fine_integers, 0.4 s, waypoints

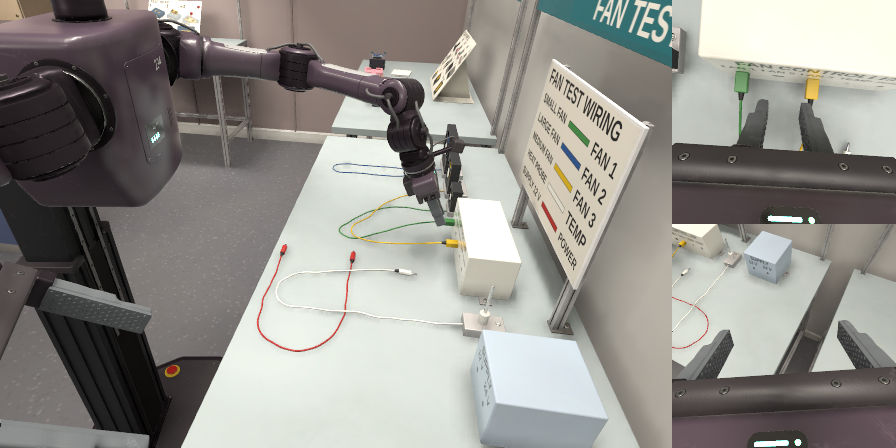R 283 -519 340, 78 22 -59, 33 -94 8, 110. L 680 86 94, 44 -7 -89, -16 -99 0, 32. Base. Camera 418 -706 587, 3 84 -55, 100 -2 2
28339,-51911,34044,-26843,-5066,-13774,11000,68045,8583,9419,30157,-2434,7162,3190,0,0,0

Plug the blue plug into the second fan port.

28412,-51861,34049,-26858,-5077,-13777,11000,66624,23335,9416,30382,-1466,7214,3190,6,-6,-1
